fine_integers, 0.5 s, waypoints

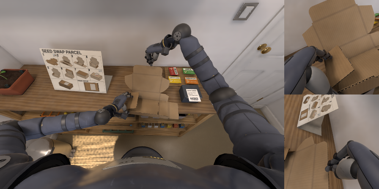R 600 -50 1078, 6 5 -100, 51 86 7, 0, tips 13 53 121, 20 41 121, 6 55 126, -13 51 122, -28 53 110. L 435 80 889, 24 -38 -89, -94 14 -32, 96, tips 15 9 122, 21 -99 126, 4 -106 125, -13 -107 122, -28 -104 102. Base. Head 0 56. Camera 120 1 1465, 56 0 -83, 0 -100 0
59997,-5030,107835,8183,29877,919,0,1288,5285,12067,2010,4065,12112,635,5474,12570,-1271,5055,12193,-2800,5304,10965,43458,8041,88925,18910,-23339,7122,9600,1537,885,12223,2082,-9870,12621,415,-10627,12529,-1252,-10674,12152,-2840,-10436,10225,0,0,0,8,9760

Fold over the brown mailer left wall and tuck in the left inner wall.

65044,-5057,104038,8242,29840,964,0,2018,8171,10173,1917,2982,11484,528,3910,11875,-1273,5072,12201,-2752,5346,10965,43525,8087,88434,18937,-23297,6871,8146,1553,800,12291,1981,-9261,12720,419,-10642,12527,-1248,-10690,12147,-2854,-10405,10256,0,3,-2,17,9758
